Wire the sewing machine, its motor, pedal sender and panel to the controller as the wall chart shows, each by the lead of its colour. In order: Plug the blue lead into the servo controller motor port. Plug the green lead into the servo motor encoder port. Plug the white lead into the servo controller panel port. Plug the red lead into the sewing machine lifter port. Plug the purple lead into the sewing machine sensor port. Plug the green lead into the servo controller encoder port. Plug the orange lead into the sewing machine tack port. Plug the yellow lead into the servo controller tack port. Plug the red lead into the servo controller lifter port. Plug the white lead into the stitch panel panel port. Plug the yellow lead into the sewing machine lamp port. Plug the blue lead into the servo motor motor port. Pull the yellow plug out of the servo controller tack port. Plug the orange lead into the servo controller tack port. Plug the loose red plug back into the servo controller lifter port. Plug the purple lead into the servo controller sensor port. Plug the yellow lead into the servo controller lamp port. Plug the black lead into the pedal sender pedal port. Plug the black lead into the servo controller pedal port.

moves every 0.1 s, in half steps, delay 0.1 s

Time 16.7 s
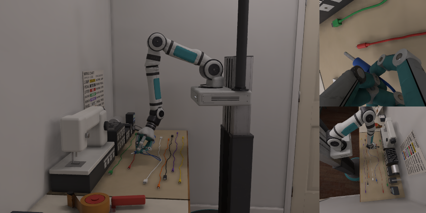C509 R468624634457579457587549503016t500519620i507497632m486486592r494507631l473491646e493473663

R497496599503536497500
R498498602503536497500
R497500604503538497500
R497502604503538497500
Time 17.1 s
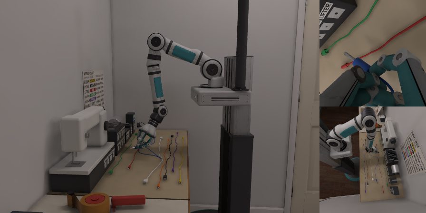C509 R467624653450581469587547483016t500519620i508497632m486486592r494507631l473491646e493472673

R500502603502538496500
R499504605502538496500
R496504606502536496500
R494504607502534496500
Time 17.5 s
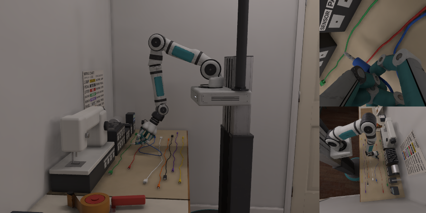C509 R466625679445583487579545458016t500519620i507497632m486486592r494507631l473491646e496472690

R490504605502534496500
R486508599502530496500
R481512590502526496500
R478514569502520496500
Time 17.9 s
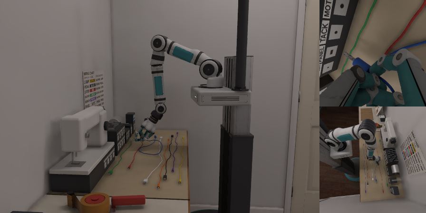C509 R464627701446584499568543441016t500519620i508497632m486486592r494507631l473491646e500473702

R473516545501516498500
R474516523
R477514512
hold
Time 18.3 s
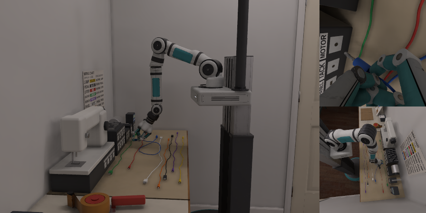C509 R459630710447585504563542435016t500519619i507497632m486486592r494507631l473491646e499476704

R497500501502500501500
hold
hold
hold
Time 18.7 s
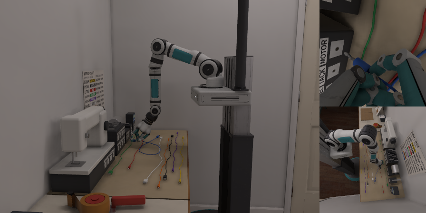C509 R457631710447585505563543435016t500519620i507496632m485486591r494507631l473491646e499477703

hold
R503498499
hold
R501498498
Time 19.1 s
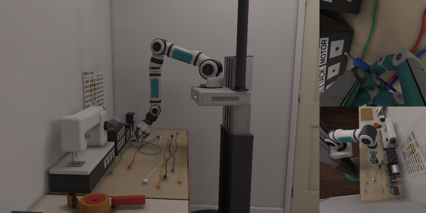C509 R457631710447585505563543435017t500520619i507497632m486486592r494507631l473491646e499477703

hold
hold
hold
R497502501500500504500
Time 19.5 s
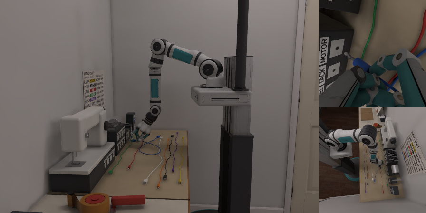C509 R457631710447585505563543435017t500519620i507496632m485486591r494507631l473491646e499477703

R491504500501500507500
R488504501500500509500
R488502501500500509500
R488502501501500507500
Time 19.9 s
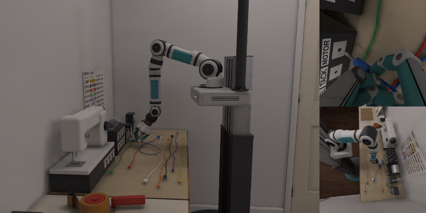C509 R455632710443582505561546435017t500520619i507497632m485486592r494507631l473491646e498480704

R490500502
R491498500
R493498501
R493498501
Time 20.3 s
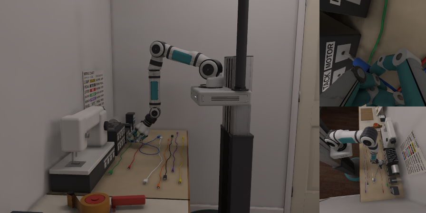C509 R452632711441581506560548436017t500520620i507497632m485486591r494507631l473491646e497480703

R491498500
R491498500
R491498500
hold
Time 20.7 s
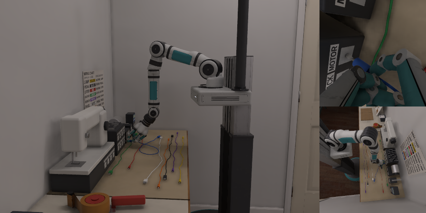C509 R450632711441581506560548436017t500520619i507496632m485486591r494507631l473491646e497481703

hold
hold
R493498501499492506500
R484498502499484513500
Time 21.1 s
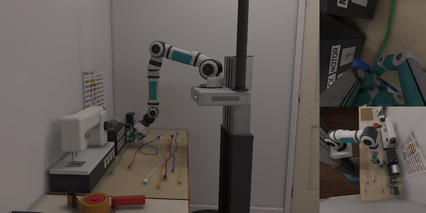C509 R450632711441581506560548436017t500520619i508497632m485486591r494507631l473491646e497480703

R480500504500480515500
R478498505499478517500
R476498505499478517500
R471496507499480517500
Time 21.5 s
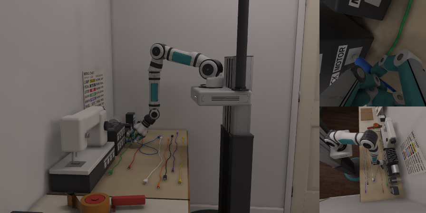C509 R447632711433574495563554445017t500520619i509499631m485486591r494508631l473491646e498485709

R464496506501484513500
R463496505500488509500
R469494506
hold
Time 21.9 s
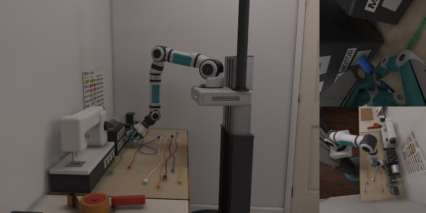C509 R443632711429570488565558451018t500520618i510501631m485486591r494509630l473491646e499488712

R480496504500498504500
R479500502
hold
R481498503
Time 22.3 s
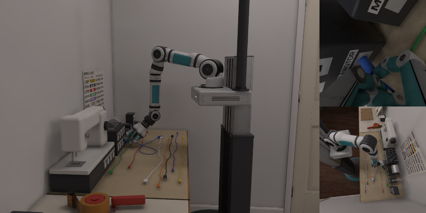C509 R443632711429569488565558451018t500520619i510502631m485486590r494509630l473491646e499488712

R488498503
R497498503
R499500502
R502500501
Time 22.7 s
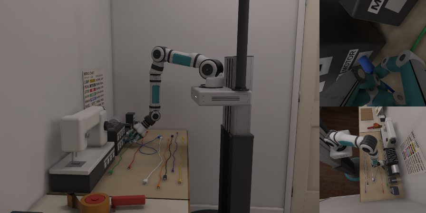C509 R443632711428569488565559451018t500520618i510501631m485486591r493509631l473491646e499488712

R502500501
Rr506495495
hold
Ri493501496
Rm501499501
R502498501i496501498r504498498
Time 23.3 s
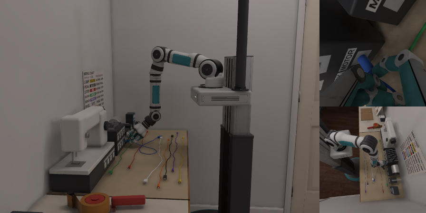C509 R444632711428568488565559452018t500520619i509500632m485486591r493507631l473491646e499488713

R506498501
R508498501i496501497m500499500
R509500500r504497497
hold
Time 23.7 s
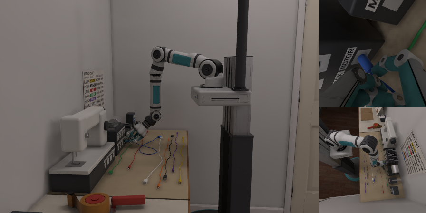C509 R444632711428568488564559452018t500521618i509499632m485487590r492507632l473491646e499488713

hold
hold
Ri501500500m501499501r499501500
Ri501499500r500502500
Ri502498501m501500502r500503502
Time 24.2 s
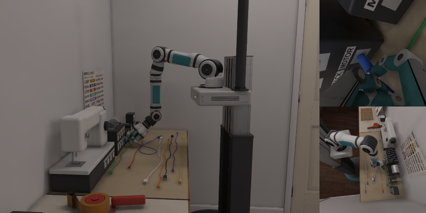C509 R445632711428568488564559452019t500522617i509498632m484487588r491506632l473491646e499488713

Ri502498502r500503502
Rr500503502
Ri502499502m500499501r500503502
Ri502499502r499503502
Ri502499502
Ri502499501r499502501
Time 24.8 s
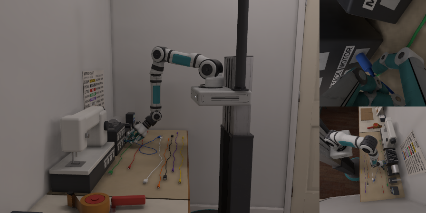C509 R445632711428568488564559452024t500523615i513496636m484487586r491512635l473491646e500488713

Ri503499502m501500502r499502502
hold
Ri503499501r499502501
R504496500i516495507m503496506r490514507
R517486501500504500500i516495507r490514507
R530474507500508500500i516495507m503496506r491513507
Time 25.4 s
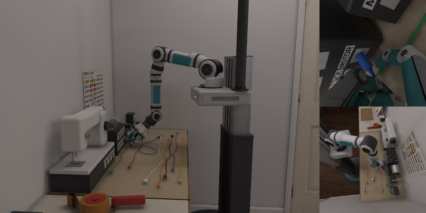C509 R446631711428568488564559451032t500523615i525492642m483486588r484522641l473491646e500487713

R547466523501516498500i512496504m504497505r494508504
R556466541501524498500i508498503r496505504
R554470561501530498500
R546476578499534497500r499502501
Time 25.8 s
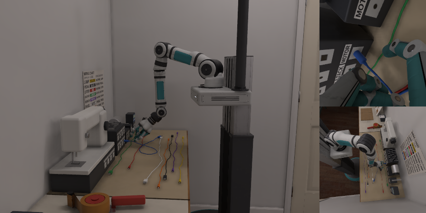C509 R457625719428569500556559441039t500522617i536488646m483485588r478531647l473491646e506480717

R537484584499538497500
R528490583499538497500
R519492581502538496500
R513490583502538496500
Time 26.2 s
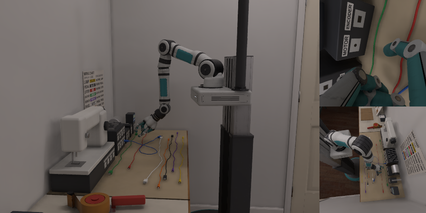C509 R463622738432571519539557428039t500522616i537488647m483485589r478531647l473491646e511476722

R511490582499538497500
R509490583499536497500
R502492584499536497500
R495494583499538497500
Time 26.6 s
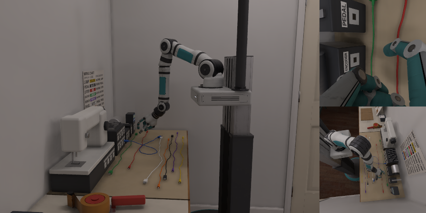C509 R465621754439572533522556420040t500522616i537488647m483485588r477532647l473491646e513475723

R489496587499538497500
R482498588500538496500
R478504584499534497500
R473512575501530498500
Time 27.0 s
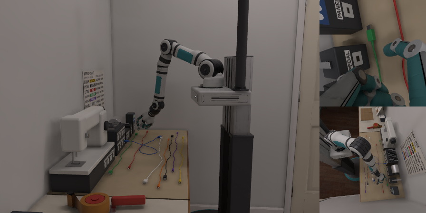C509 R462621773452574547501554416039t500522616i537488647m483485589r477532647l473491646e513476724

R473522560501526498500
R474530539499520497500
R483530519500512500500
R493522506
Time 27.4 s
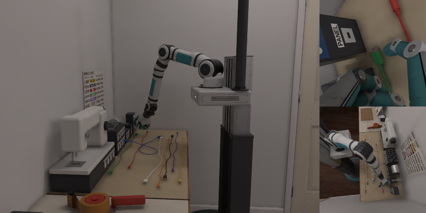C509 R457627785461575554487554417040t500522616i537488647m483485589r477532647l473491646e510484725

R501512498500502500500
R501502498
hold
hold
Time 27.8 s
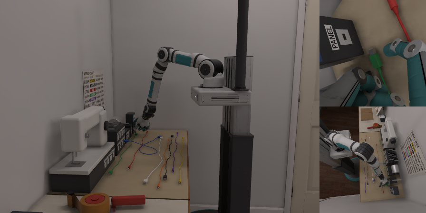C509 R456629786462575555486554417039t500522616i537488647m483485589r477532647l473491646e509488725

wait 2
R503490508503502497500m501500502
R503484517504504495500
R504480520504504495500m501500502
R503484517504504495500m501500502
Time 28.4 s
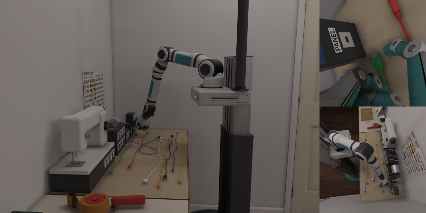C509 R456627788465574557486556418040t500523615i537488647m483486587r477532647l473491646e509487725

R500500511
R496518505m501500502
R495526502501500498500
R496526500m500500502
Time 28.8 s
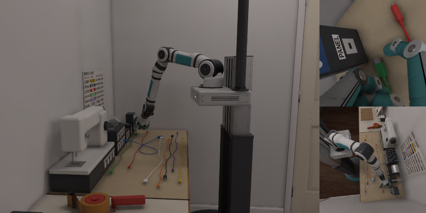C509 R456629790467574558486557419040t500524614i537488647m483486587r477532647l473491646e508490725

R498520499
R502516496
R503512497
R505512498
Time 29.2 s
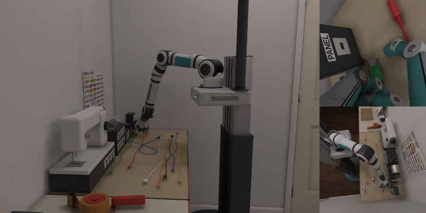C509 R455633790467574559486557419041t500524614i537488647m482486586r477532646l473491646e507494726

R509508500m500500502
R513502499
R517500497m500500502r501501500
R517498497
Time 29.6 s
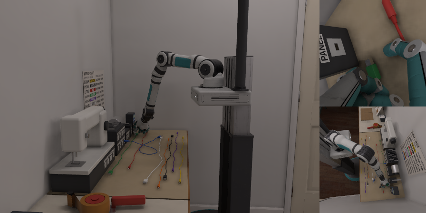C509 R457635790467574558486557419041t500524614i537488647m482486586r477531646l473491646e508495727

R517498497
R516498498
R517498497
R515496496
